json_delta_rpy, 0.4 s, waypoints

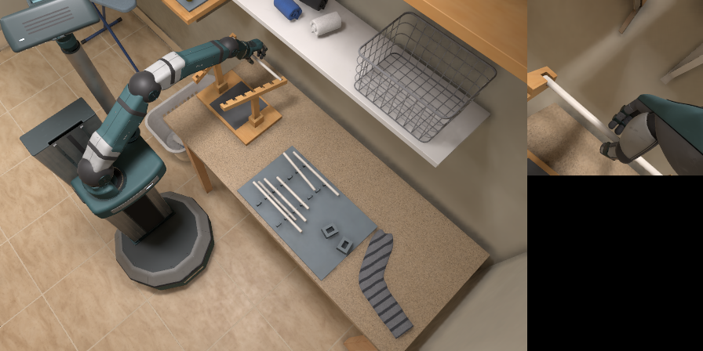R 11 768 245, -4 14 -99, 0 99 14, 27, tips 15 26 125, 21 68 125, 4 68 125. Base. Camera 884 70 1531, -32 26 -91, 67 74 -3

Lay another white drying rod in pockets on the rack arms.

{"arm": {"position": {"x": 0.4, "y": -0.5, "z": 4.2}, "rotation": {"roll": 0.0, "pitch": 0.1, "yaw": 0.1}, "grip": 0.27, "thumb": {"thumb_x": 0.0, "thumb_y": 0.5, "thumb_z": -1.0}, "index": {"index_x": 0.0, "index_y": -0.4, "index_z": 0.0}, "middle": {"middle_x": 0.0, "middle_y": -0.4, "middle_z": -0.1}}, "base": {"forward": -0.1, "left": 0.0, "turn_left": 0.0}}
